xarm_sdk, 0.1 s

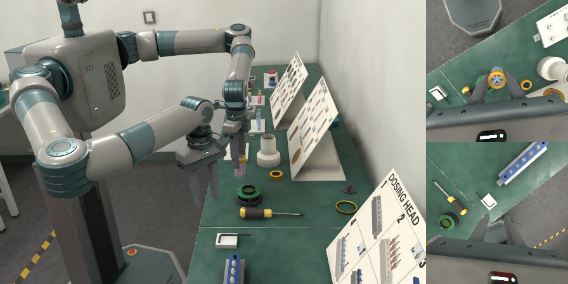R 562 -206 168, 0 0 -100, -55 -84 0, 44. L 552 107 114, -1 1 -100, 9 100 1, 46. Base. Camera 963 -1026 780, -37 82 -44, 93 37 -9
right.set_servo_cartesian([562.0, -206.0, 167.7, -179.8, 0.0, -33.4])
right.set_gripper_position(295)
left.set_servo_cartesian([551.6, 107.1, 113.7, 179.7, -0.5, 174.9])
left.set_gripper_position(307)
base.move(0.0, 0.0, 0.0)

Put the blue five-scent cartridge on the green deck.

right.set_servo_cartesian([561.9, -206.0, 167.8, -179.8, 0.0, -33.4])
left.set_servo_cartesian([589.1, 61.5, 120.6, 180.0, 0.0, 174.9])
left.set_gripper_position(241)
